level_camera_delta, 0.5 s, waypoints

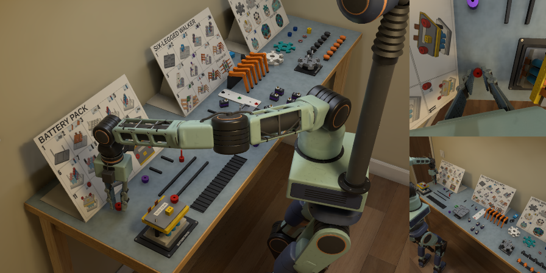R -258 1132 1122, 0 100 0, 97 0 -24, 24. Base. Camera 1173, 0 61 79, 100 -1 0

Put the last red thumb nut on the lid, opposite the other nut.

R572398434500451500489 B500500500
